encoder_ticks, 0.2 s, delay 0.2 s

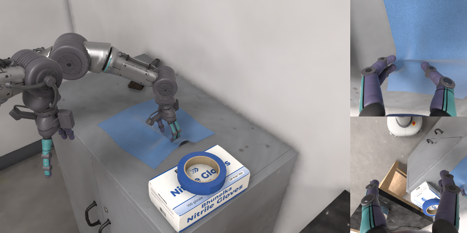R joints 151 -2 55 86 -23 -76 -32, 275 28 218, 0 0 -100, 0 100 0, 83, tips 0 -50 96, 8 49 97, -8 49 97. L joints 118 14 -3 55 -7 -59 -52, 446 298 47, 4 4 -100, -75 66 0, 35, tips 0 24 96, 8 -23 97, -8 -23 97. Torso joints 335. Camera 533 -398 662, -8 78 -62, 99 10 1
3770,2021,2675,3022,1791,1180,1679,83,0,-50,96,8,49,97,-8,49,97,3386,2211,2013,2675,1973,1378,1454,35,0,24,96,8,-23,97,-8,-23,97,335

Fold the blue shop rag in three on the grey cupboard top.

3770,2021,2675,3021,1791,1179,1679,83,0,-50,96,8,49,97,-8,49,97,3462,2165,2027,2830,1988,1425,1505,35,0,24,96,8,-22,97,-8,-23,97,335
